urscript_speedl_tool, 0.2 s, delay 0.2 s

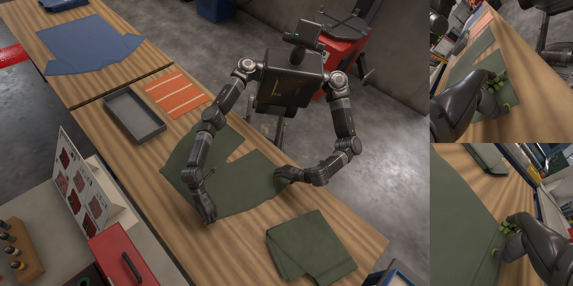R 32 1078 392, -2 100 -6, 62 -3 -78, 48, tips 14 15 124, 21 78 126, 4 78 125, -13 78 122, -28 80 109. L 417 1080 577, -3 100 2, 72 3 -69, 45, tips 15 -20 124, 21 -82 125, 4 -79 125, -13 -78 121, -28 -80 110. Base. Camera 1095, 5 81 59, 100 -6 0

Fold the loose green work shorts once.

speedl(in_tool([-0.003, 0.001, -0.004, 0.00, 0.00, 0.00]), a=5) # right
rq_move(176) # right
set_thumb([0.002, 0.114, -0.016]) # right
set_index([0.000, -0.054, -0.010]) # right
set_middle([0.000, -0.029, -0.008]) # right
set_ring([0.000, -0.023, 0.000]) # right
set_little([0.000, -0.023, 0.000]) # right
speedl(in_tool([0.000, 0.000, 0.000, 0.00, 0.00, 0.00]), a=5) # left
rq_move(137) # left
set_thumb([0.000, -0.020, 0.001]) # left
set_index([0.000, 0.009, -0.001]) # left
set_middle([0.002, 0.012, -0.002]) # left
set_ring([0.000, 0.006, 0.000]) # left
set_little([0.002, 0.006, 0.000]) # left
set_base([0.000, 0.000, 0.00])
